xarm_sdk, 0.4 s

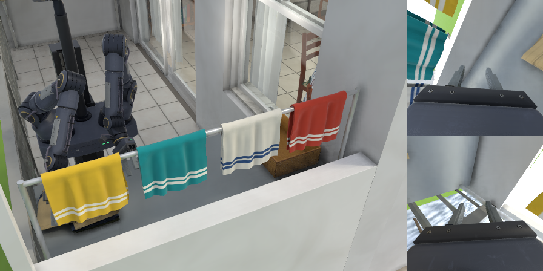R 634 -237 968, 77 -25 -58, 64 31 71, 50. L 543 87 1025, 87 3 -50, -44 -43 -79, 50. Base. Camera 1796 -185 2143, -72 34 -60, 43 90 0
right.set_servo_cartesian([634.3, -237.4, 968.5, 129.6, 23.5, 90.2])
right.set_gripper_position(384)
left.set_servo_cartesian([542.6, 87.1, 1024.7, -122.3, -20.9, -75.3])
left.set_gripper_position(385)
base.move(0.0, 0.0, 0.0)

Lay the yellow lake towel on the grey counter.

right.set_servo_cartesian([636.5, -228.1, 989.8, 116.5, 16.4, 89.9])
left.set_servo_cartesian([566.7, 65.0, 1037.3, -108.1, -15.0, -82.9])
base.move(-0.1, 0.0, 0.0)
